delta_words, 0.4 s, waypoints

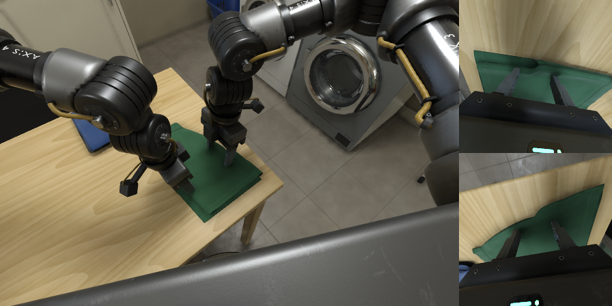R -26 501 317, -12 99 -10, 63 0 -77, 64. L -118 501 242, 12 99 10, -63 0 78, 64. Base. Head -12 58. Camera 528, 0 85 53, 100 0 0

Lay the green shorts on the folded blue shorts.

R left 1 down 9 near 1 L right 1 down 8 B500500500
